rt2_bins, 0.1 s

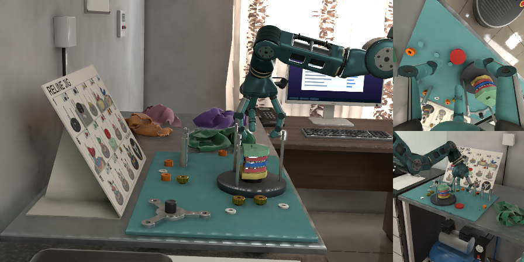R 567 -118 116, -1 0 -100, -15 99 0, 72, tips 0 -45 152, 39 22 152, -38 22 152. Base. Camera 702 1128 400, 2 -97 -23, -100 -3 3

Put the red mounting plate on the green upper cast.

0 129 127 115 128 128 128 129 128 128 128 128 128 128 128 128 128 128 128 128
